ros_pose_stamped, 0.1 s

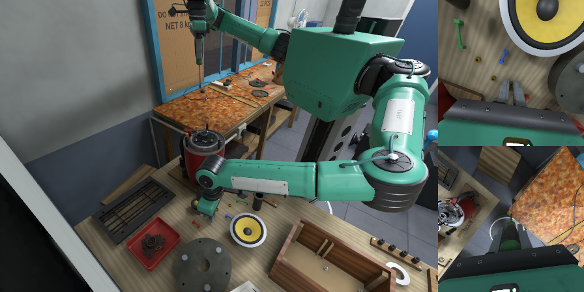R 499 -296 402, 0 0 -100, -26 -97 0, 29. L 665 177 15, 0 0 -100, 76 66 0, 9. Base. Camera 837 516 602, -39 -69 -61, -88 46 4
right_pose: {position: {x: 0.4988, y: -0.2957, z: 0.4015}, orientation: {x: 0.992, y: -0.129, z: -0.001, w: 0.002}}
right_gripper: {position: 0.0290}
left_pose: {position: {x: 0.6648, y: 0.1767, z: 0.0150}, orientation: {x: 0.415, y: 0.910, z: 0.001, w: 0.000}}
left_gripper: {position: 0.0093}
base: {forward: 0.0000, left: 0.0000, turn_left: 0.000}

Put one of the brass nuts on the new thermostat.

right_pose: {position: {x: 0.4988, y: -0.2958, z: 0.4017}, orientation: {x: 0.992, y: -0.129, z: -0.001, w: 0.002}}
right_gripper: {position: 0.0000}
left_pose: {position: {x: 0.6655, y: 0.1772, z: 0.0285}, orientation: {x: 0.415, y: 0.910, z: 0.001, w: 0.001}}
left_gripper: {position: 0.0000}
base: {forward: 0.0000, left: -0.0001, turn_left: 0.000}
